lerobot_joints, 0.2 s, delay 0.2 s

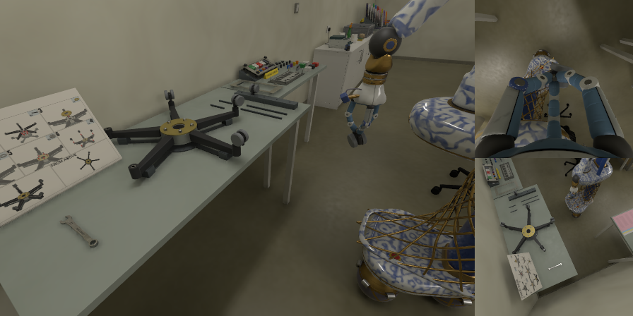R joints -63 29 -22 115 17 39 95, 354 289 933, 0 0 -100, 41 -91 0, 5, tips 0 -11 146, 12 6 146, -6 4 144. Torso joints 576. Base. Camera 268 1066 1296, 50 -66 -56, -81 -58 -3
{"j1.pos": -63.1, "j2.pos": 29.0, "j3.pos": -22.4, "j4.pos": 115.4, "j5.pos": 17.3, "j6.pos": 38.5, "j7.pos": 95.5, "grip.pos": 3, "thumb_x.pos": 0.0, "thumb_y.pos": -10.8, "thumb_z.pos": 146.1, "index_x.pos": 11.6, "index_y.pos": 5.8, "index_z.pos": 146.1, "middle_x.pos": -6.0, "middle_y.pos": 4.1, "middle_z.pos": 143.7, "t1.pos": 576.0, "forward.pos": 0.0, "left.pos": 0.0, "turn_left.pos": 0.0}

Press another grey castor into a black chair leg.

{"j1.pos": -63.0, "j2.pos": 29.1, "j3.pos": -22.4, "j4.pos": 115.2, "j5.pos": 17.3, "j6.pos": 38.7, "j7.pos": 95.5, "grip.pos": 0, "thumb_x.pos": 1.0, "thumb_y.pos": -0.6, "thumb_z.pos": 141.2, "index_x.pos": -0.6, "index_y.pos": -6.9, "index_z.pos": 136.3, "middle_x.pos": -4.9, "middle_y.pos": 3.3, "middle_z.pos": 142.6, "t1.pos": 576.0, "forward.pos": 57.9, "left.pos": 62.1, "turn_left.pos": 0.1}
